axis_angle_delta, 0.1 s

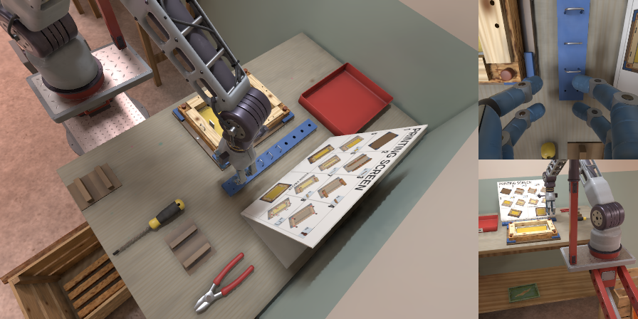R 867 189 900, -1 0 -100, 100 0 -1, 33, tips 18 -25 147, 18 24 147, -18 25 147, -18 -24 146. Base. Camera 1036 -15 1505, -27 35 -90, 65 75 10

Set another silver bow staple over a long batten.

position: 1.8 0.0 -1.6; rotation: 0.07 -1.00 -0.01 0.3; gripper: 3.3; thumb: 0.0 0.0 0.0; index: 0.0 0.0 0.0; middle: 0.0 0.0 0.0; ring: 0.0 0.0 0.1
base: 0.0 0.0 0.0
